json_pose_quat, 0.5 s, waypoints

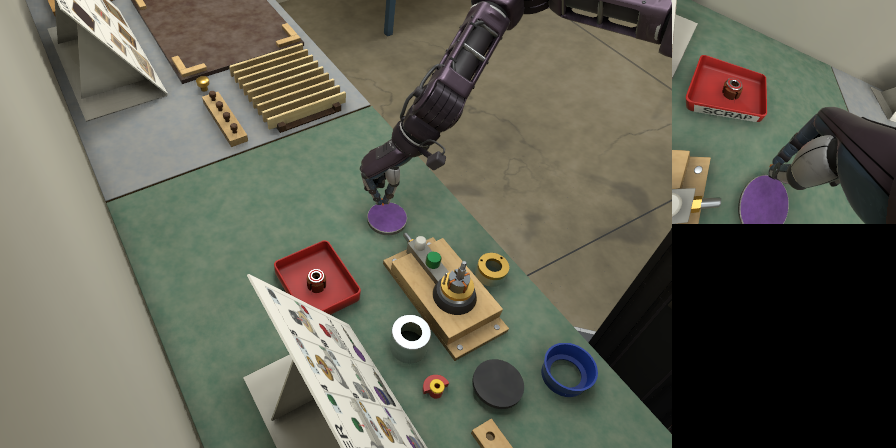R 471 -386 104, -4 16 -99, 84 -53 -12, 0, tips 13 33 105, 14 45 106, 5 37 56, -8 34 50, -18 34 45. Base. Camera 871 156 861, -31 -55 -78, -87 49 0
{"arm": {"position": [0.471, -0.386, 0.104], "rotation": [0.080, -0.873, -0.480, -0.018], "gripper": 0.000, "thumb": [0.013, 0.033, 0.105], "index": [0.014, 0.045, 0.106], "middle": [0.005, 0.037, 0.056], "ring": [-0.008, 0.034, 0.050], "little": [-0.018, 0.034, 0.045]}, "base": [0.000, 0.000, 0.000]}

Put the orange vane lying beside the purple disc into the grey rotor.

{"arm": {"position": [0.449, -0.284, 0.132], "rotation": [0.209, -0.753, -0.577, -0.239], "thumb": [0.013, 0.040, 0.102], "index": [0.015, 0.037, 0.104], "ring": [-0.008, 0.034, 0.051], "little": [-0.017, 0.034, 0.046]}}
